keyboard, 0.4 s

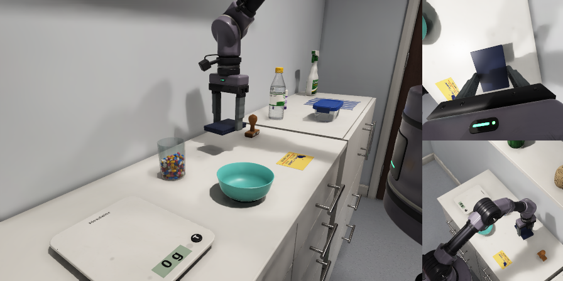R 47 221 769, -1 100 0, -72 -1 69, 73. Camera 306, 0 34 94, 100 1 0

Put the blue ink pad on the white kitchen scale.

> d8 r46 s39 q1 x6
